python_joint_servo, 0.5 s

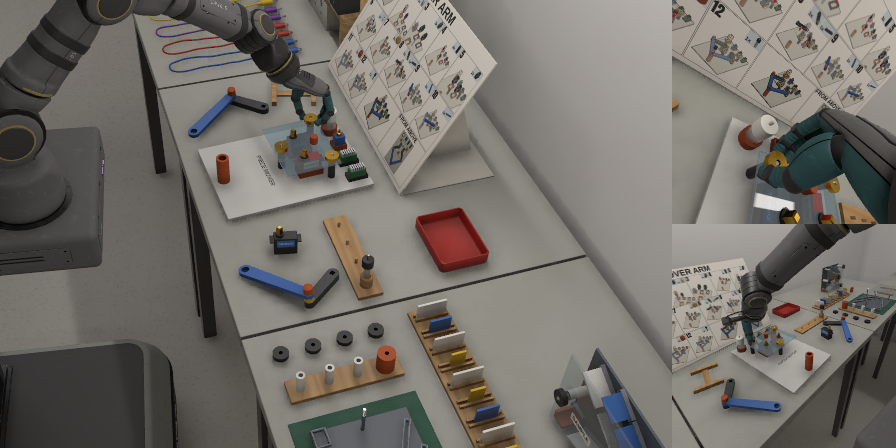R joints -20 37 7 93 -56 32 81, 566 179 65, -1 -1 -100, 97 -22 0, 17, tips 19 23 105, 18 53 106, 4 52 105. Torso joints 496. Camera 353 -1159 1134, 14 69 -71, 99 -16 4
arm.servo_j([-0.342, 0.645, 0.127, 1.622, -0.972, 0.552, 1.415])
arm.gripper.move(0.017)
arm.move_thumb(0.019, 0.023, 0.105)
arm.move_index(0.018, 0.053, 0.106)
arm.move_middle(0.004, 0.052, 0.105)
torso.move(0.496)

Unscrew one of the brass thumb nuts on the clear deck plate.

arm.servo_j([0.441, 0.889, 0.926, 1.616, -0.829, 0.414, 0.054])
arm.gripper.move(0.000)
arm.move_thumb(0.008, 0.037, 0.101)
arm.move_index(0.017, 0.041, 0.102)
arm.move_middle(0.004, 0.046, 0.103)
